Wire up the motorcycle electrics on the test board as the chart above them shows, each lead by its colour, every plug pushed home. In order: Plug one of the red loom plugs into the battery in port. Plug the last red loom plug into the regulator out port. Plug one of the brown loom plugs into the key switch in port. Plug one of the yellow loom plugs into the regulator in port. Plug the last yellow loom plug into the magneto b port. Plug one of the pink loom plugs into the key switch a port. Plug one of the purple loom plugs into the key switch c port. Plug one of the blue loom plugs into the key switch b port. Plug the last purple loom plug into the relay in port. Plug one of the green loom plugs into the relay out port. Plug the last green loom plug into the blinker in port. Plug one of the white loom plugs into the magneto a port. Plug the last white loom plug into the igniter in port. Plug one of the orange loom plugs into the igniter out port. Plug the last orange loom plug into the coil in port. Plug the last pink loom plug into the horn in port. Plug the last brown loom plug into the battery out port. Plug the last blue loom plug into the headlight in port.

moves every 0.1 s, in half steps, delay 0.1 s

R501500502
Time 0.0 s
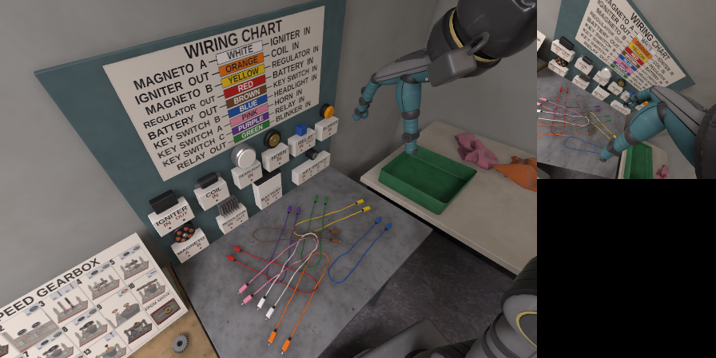C543 R536548327500600500461500592081t513490603i518589604m503589605e570570274

R501494502e500494500
R501480502e500482500
R501462504e497464505
R501444504e494454519
R501434504e485452537
R501434502e485450530
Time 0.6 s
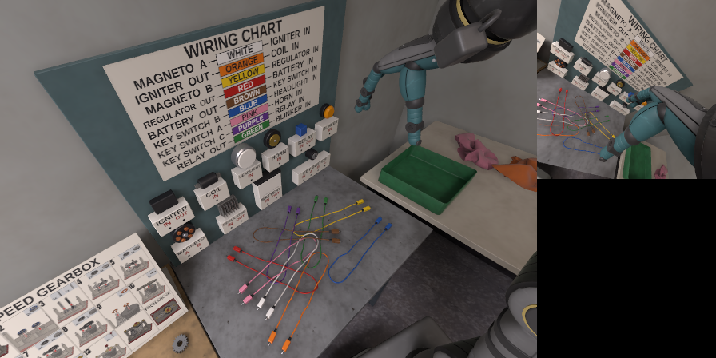C543 R536543327500600500461500592081t513490603i518589604m503589605e570566275

R501442502e494448513
R501454502e511442475
R501470502e515452463
hold
hold
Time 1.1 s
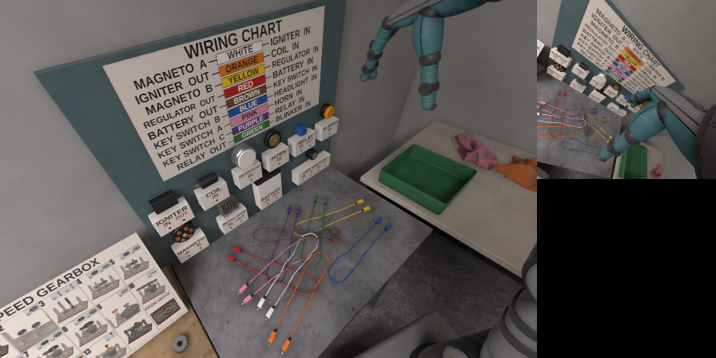C543 R536532327500600500461500592081t513490603i518589604m503589605e569555276

hold
hold
hold
B502498505
B510492518
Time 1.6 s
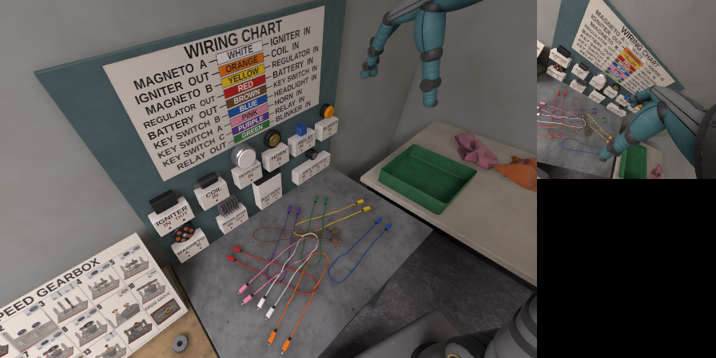C543 R536532327500600500461500592081t513490603i518589604m503589605e570554274

B520485535
B529478551
B535474561
B536473564
B533476559
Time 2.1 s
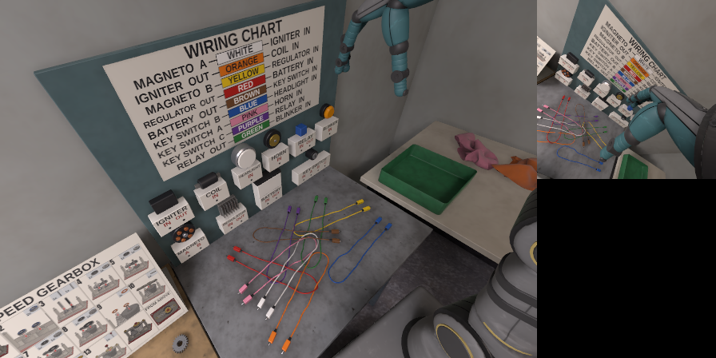C543 R528532335500600500447500585081t513490603i518589604m503589605e570554286

B526481547
B517488529
hold
hold
hold
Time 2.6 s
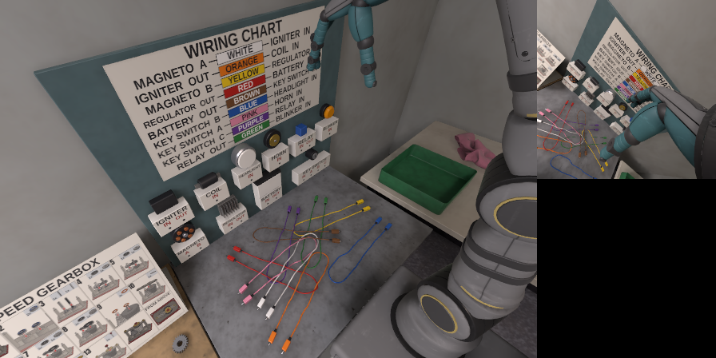C543 R522532340500600500437500578081t513490603i518589604m503589605e569554298

hold
hold
hold
R501500502
hold
hold
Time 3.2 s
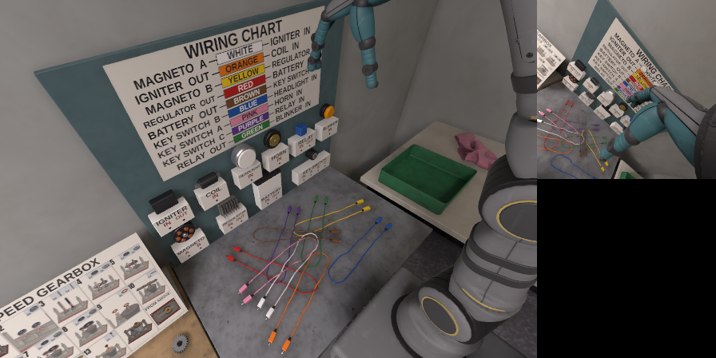C543 R522532339500600500437500578081t513490603i518589604m503589605e569554298

hold
Rm500497500
Ri498500500m500480498
Ri496500500m500457483
Ri495500500m502452463
Rm502469462
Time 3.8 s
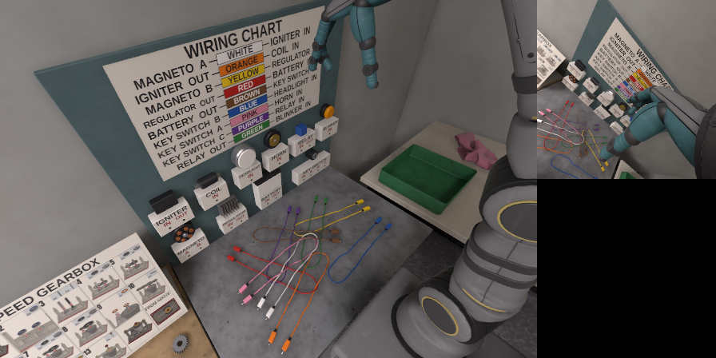C543 R522532339500600500437500578071t513490603i515589604m503558598e569554298

Rm502488475
hold
Rm500499495
Rt500501501i500498501
R496508506t500507501i500493501
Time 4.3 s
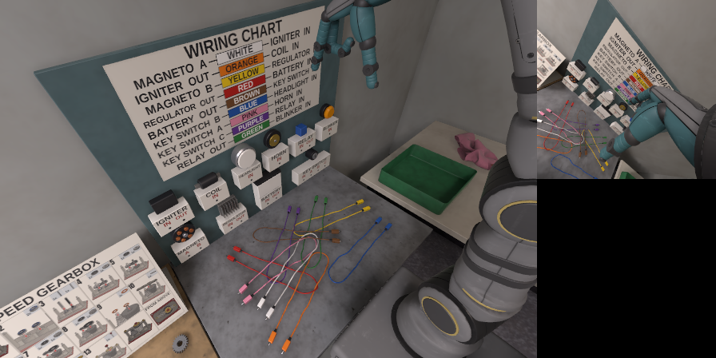C543 R522532339500600500437500578060t513490603i513587604m505537564e569554298

R491522511t500511501i500488501
R485540518500498500500t500512501i500488500
R480554523500494500500i500490500
R468578530503486497500t500507499i500490499
R455604536505478496500t500504498i500489500
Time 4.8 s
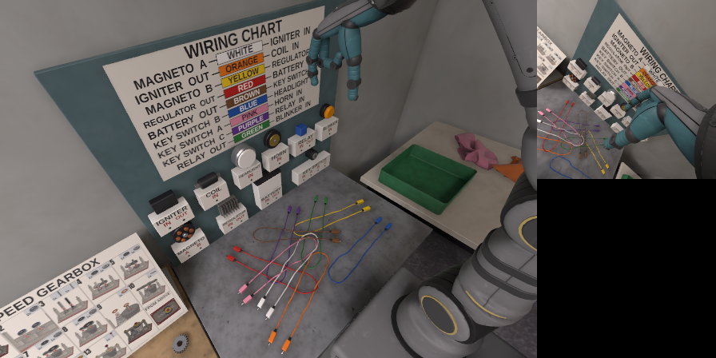C543 R519538342501600500436500577039t513503606i513572606m505537562e572554292

R444626540506468494500t500508499i500488500
R438638542508458493500t500510500i500490500
R435642540510450492500t500511500i500495500
R433644539513446494500t500511500i500497500
R430644538515442493500t500501500i500497500
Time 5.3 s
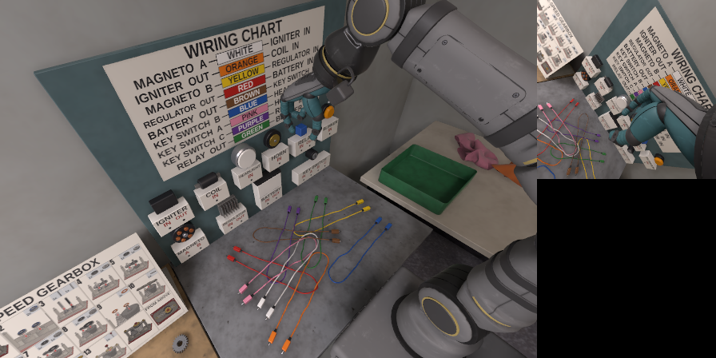C543 R508563350505600506419501558020t513515605i513558605m505537562e576554285

R430644536517438494500t500508498i501488497m500500499
R427646535519434494500t500502500i500499500m500500501
R426646531520432496500t500505499i500497499m500500501
R427644528520430498500t501512497i501491497m500500498
R428638526519430500500t500501501i500503501m500499500
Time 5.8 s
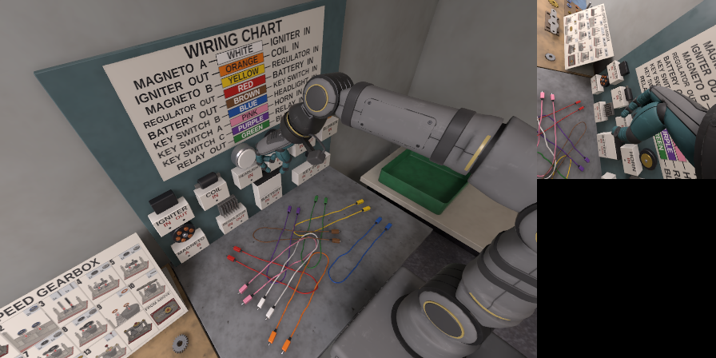C543 R494592357504598519402501518011t513521604i513553604m505537563e574554290

R432632523520432502500m500500501
R433628520520434504500t499495502i499509502m500500501
R437626519519434506500
R436626517517434507500
R436630517518434509500
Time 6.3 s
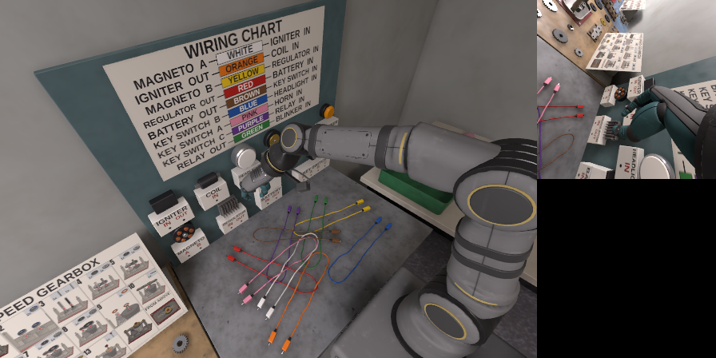C543 R480619361491595531404500472012t513522605i513556605m505537562e566555304

R435636515518432509500
R437642514516432511500
R439648514515432514500
R441650513513436515500
R444652516511442515500
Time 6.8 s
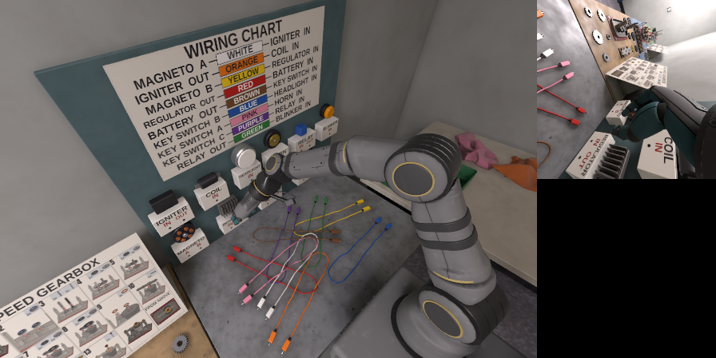C543 R467647365470590532427500432012t513522605i513557605m505537562e554565324

R449652517509448514500
R456650519506456513500
R464636518505468509500
R471618520
R480592517
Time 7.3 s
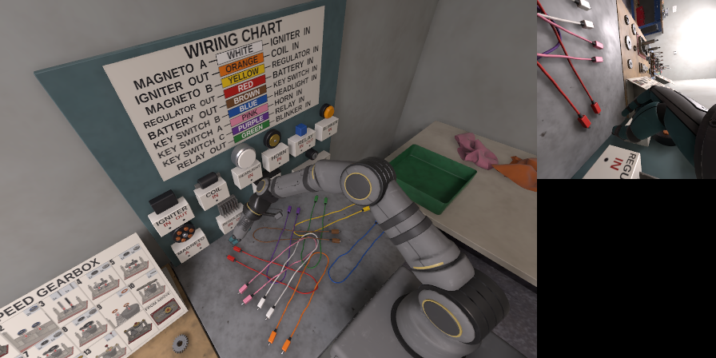C543 R457676368454585524452500412012t513522605i513557605m505537562e543590343

R486570515
R493544511
hold
hold
hold
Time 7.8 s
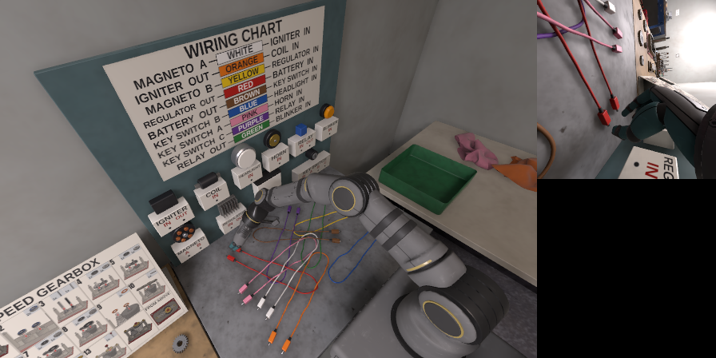C543 R454688370453585524454500411012t513522605i513557605m505537562e539603346

hold
R508510497500498500500t500502500i500499500
R511520496500496500500t500501500
R511528496
R508530497
R504528501
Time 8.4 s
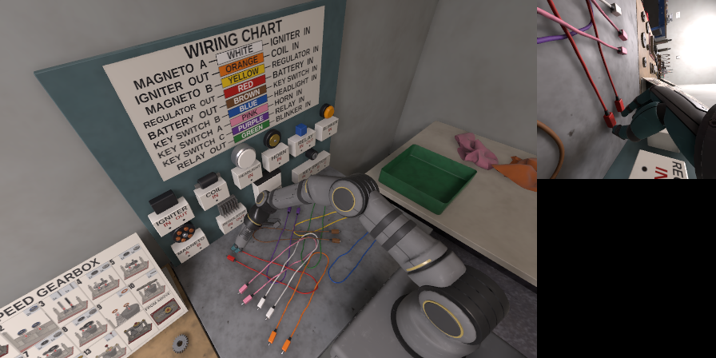C543 R455691370453585524455500411010t513523605i513556605m505537562e539604346

R503524501
R503520501
R500516500
R500510500
hold
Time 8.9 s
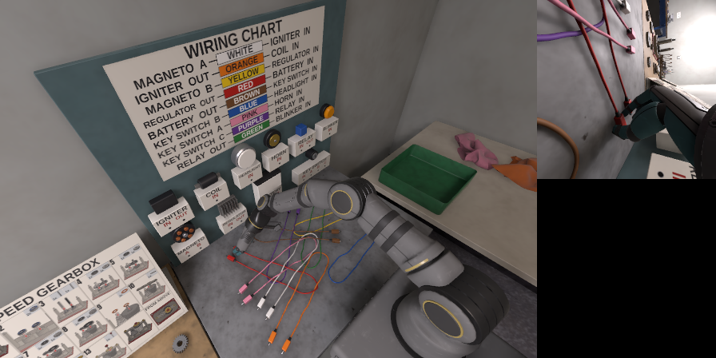C543 R456695370453585524455500411010t512523605i513556605m505537562e539608347

hold
Rt501503500i500498500
Rt501505500i500496500
hold
Rt501506500i501495500
R502502499i501495500
R504496499t501501500i501497500
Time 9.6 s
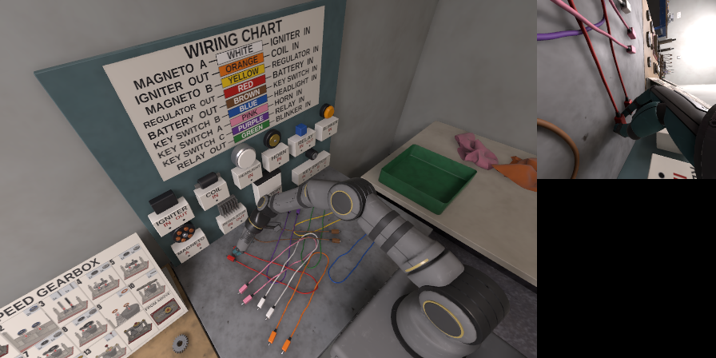C543 R456695370453585524455500411005t512527605i513553606m505537562e539608347

R507488496t501512496i502488496m500500499
R508478493t503521491i504479491m500500497
R508470491t502518493i503483493
R508470493t501510497i502491497m500500497
R506476494m500500497
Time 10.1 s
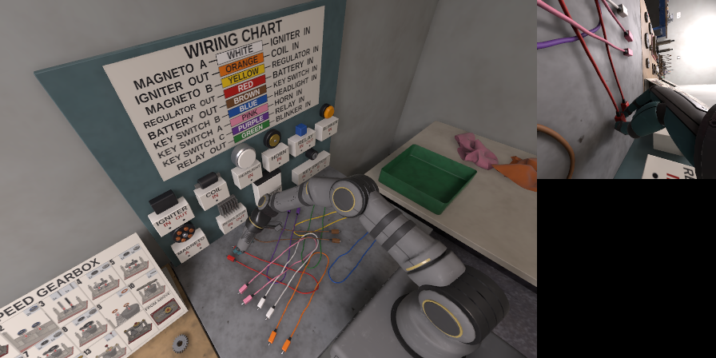C543 R457693369453585524455500411000t513530604i513550605m505537560e540605347

R505484496
Rm500500497
hold
R502498499
Rm500500498
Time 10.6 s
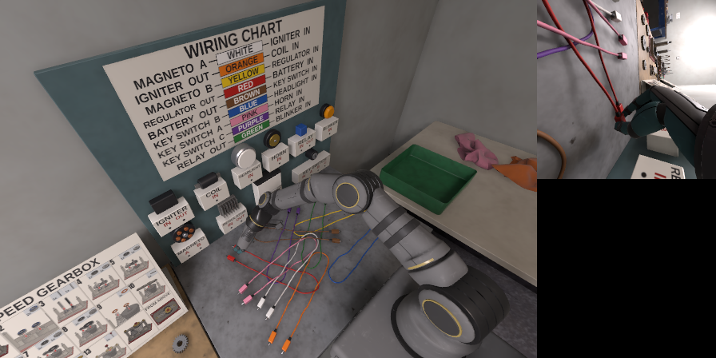C543 R457690368453585524455500411001t513530604i514551605m505537556e541602347

hold
R501492497
R504478494t502509497i501491497m500501498
R512462492504502499500
R520446496513506494500
R533442504525512486500t501511497i501490497
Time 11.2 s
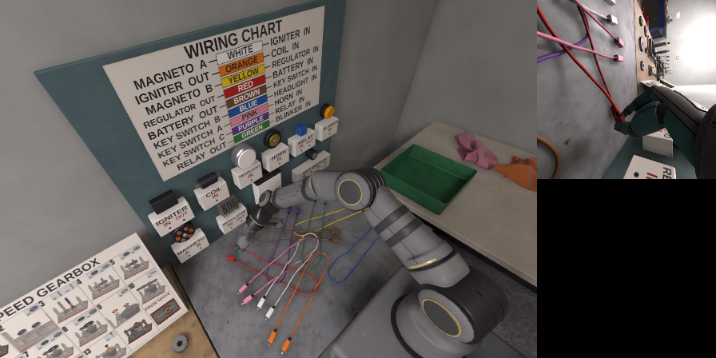C543 R458686367453585525455501411002t513530604i514551605m505538553e542599346

R545444517537520477500t501513495i501488495
R561452532547524472500t502515494i502486494
R576462546554528465500t502517493i502484493
R591474558556530460500t503520492i504481492
R600484566556532458500t503525488i505475488
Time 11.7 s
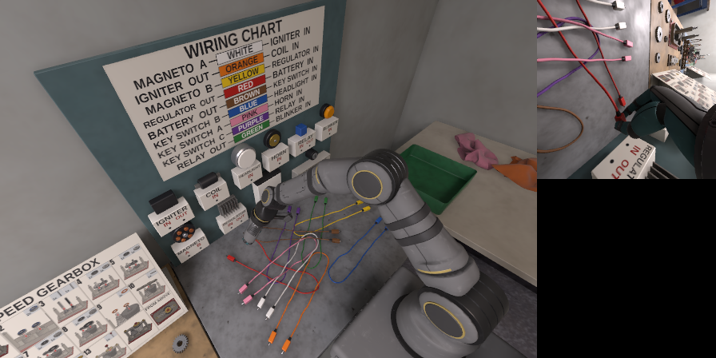C543 R470677373474580553446533423001t513531604i513550605m505538553e544581336

R603496575553532457500t503526487i505474487
R598504586551532456500
R579512594546530455500
R550520595541526459500e400568438
R518522585531520467500t503524489i504475488e411582460
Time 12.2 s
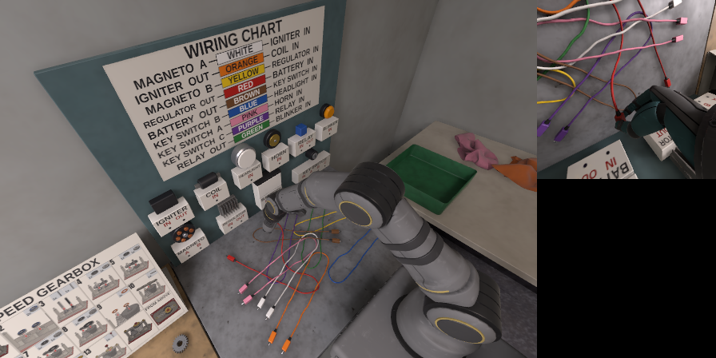C543 R490677389509560579448571452000t513531604i514550605m505538553e534575321

R492524566520512479500
R483520544t503522490i504477489
R487514523
Rt503521491i504478490
Rt502514494i503485494
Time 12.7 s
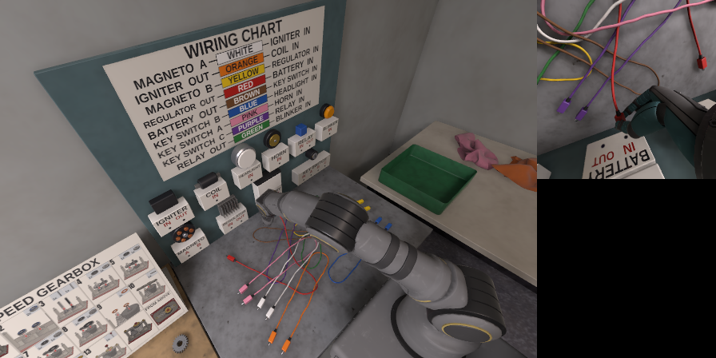C543 R490680400522549584455582464000t513531604i513551605m505538553e522588317

Rt501508497i501491497
hold
Rt501509497i501490497
Rt501511496i502488496
Rt501512496i502487496
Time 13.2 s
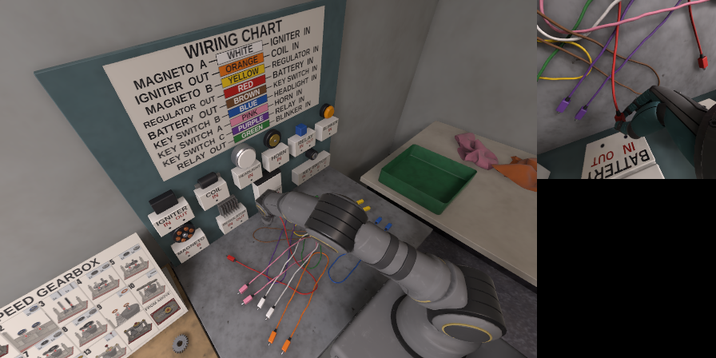C543 R490681400522549584455582464002t513530604i513551605m505538553e522589317

R503498503
hold
hold
hold
hold
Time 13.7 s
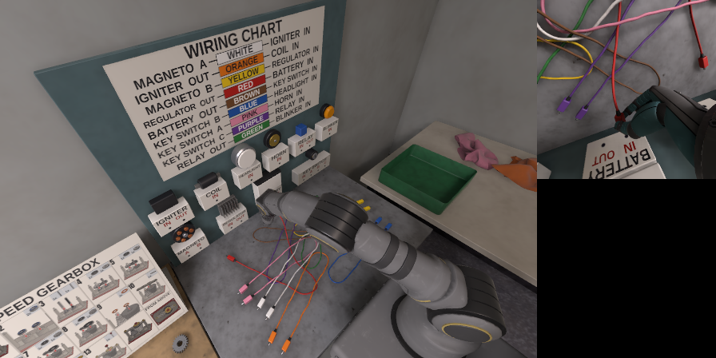C543 R490680400522549584455582464001t513530604i513551605m505538552e522589318

Rt501510497i502488496
Ri502489496
hold
hold
Rt500510497
hold
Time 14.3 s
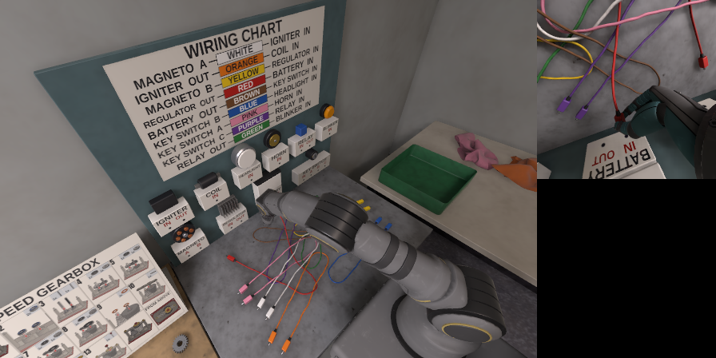C543 R490680400522549584455582464002t513530604i513550605m505538552e522589318

hold
hold
hold
hold
hold
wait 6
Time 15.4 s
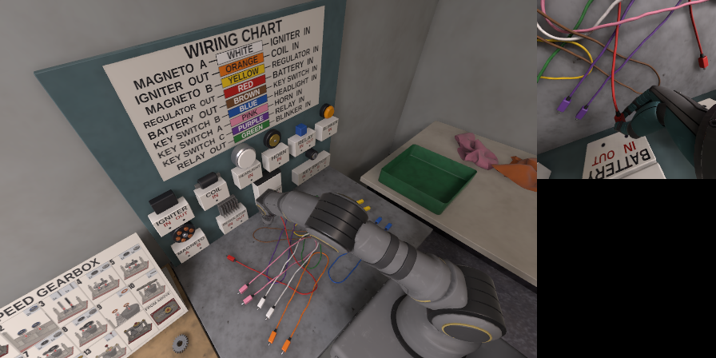C543 R490680400522549584455582464002t513530604i513550605m505538552e522589318

hold
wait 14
R492498509497498499500
R485496518497496497500
R482498521
R487498517
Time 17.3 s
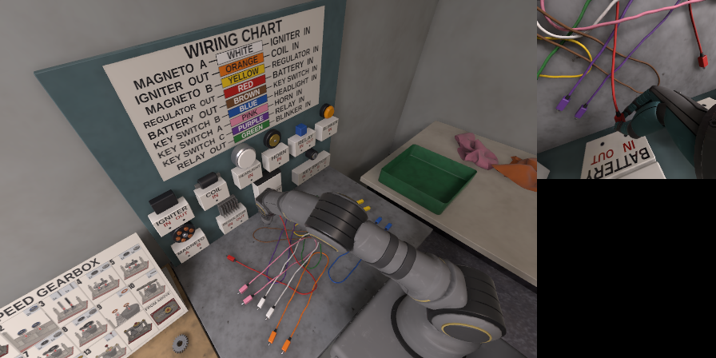C543 R489680401522549584456582464002t513530604i513550605m505538552e522590319

R492500513
R495498510
R493498511
R494496513t501513496i502489496
R492496515t500515495i502486495
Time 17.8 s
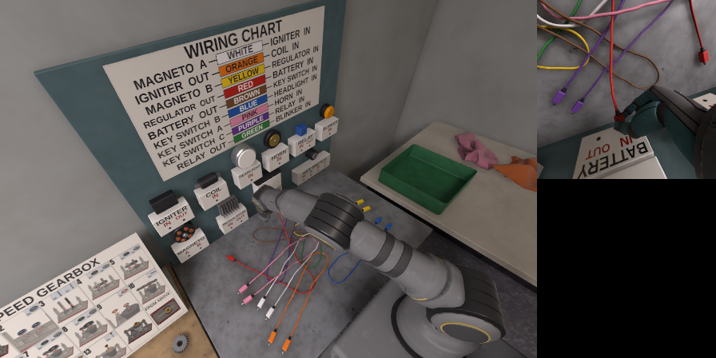C543 R487680404521550584457582463002t513530604i513550605m505538552e522592321

R491494518t500517493i502484493
R492496520t500519492i503481492
R490496520t500521491i504479491
R492498520t500523489i505475488
R493498517i505474487
